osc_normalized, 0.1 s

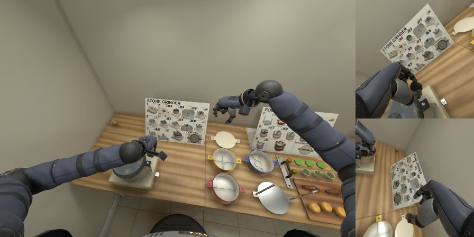R 531 -200 376, 0 0 -100, 70 71 0, 27, tips 14 18 124, 15 75 126, 6 44 74, -10 40 66, -22 39 60. L 435 120 235, 1 0 -100, -98 19 0, 11, tips 16 -30 124, 15 -67 125, 7 -45 63, -10 -43 56, -22 -42 51. Base. Head 0 49. Camera 129 0 830, 66 0 -75, 0 -100 0

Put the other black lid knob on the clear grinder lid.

[0.000, 0.000, 0.000, 0.000, 0.000, 0.000, 0.44, 0.000, 0.000, 0.000, 0.000, 0.000, 0.000, 0.000, 0.000, 0.000, 0.000, 0.000, 0.000, 0.000, 0.000, 0.000, -0.046, 0.056, -0.015, -0.001, -0.002, 0.018, 1.00, 0.000, 0.000, 0.000, 0.000, 0.000, 0.000, 0.000, 0.003, 0.007, 0.000, 0.000, 0.000, 0.000, 0.000, 0.000, 0.000, 0.000, 0.000, 0.000, 0.000]
